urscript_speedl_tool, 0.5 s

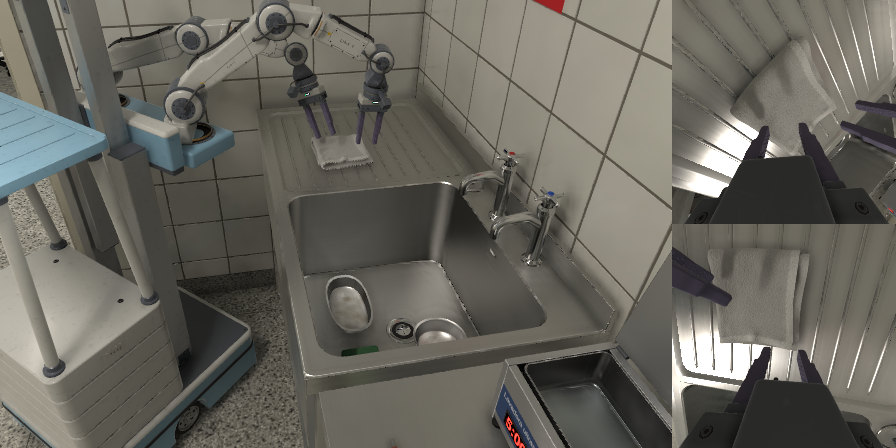R 96 714 1401, -11 99 2, 97 11 21, 39. L -29 723 1461, 34 91 -24, 85 -41 -35, 43. Camera 1690, 0 59 81, 100 -1 0

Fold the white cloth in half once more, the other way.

speedl(in_tool([0.002, 0.005, -0.011, 0.04, 0.03, 0.00]), a=5) # right
rq_move(131) # right
speedl(in_tool([-0.057, 0.018, 0.015, -0.06, -0.24, -0.62]), a=5) # left
rq_move(135) # left
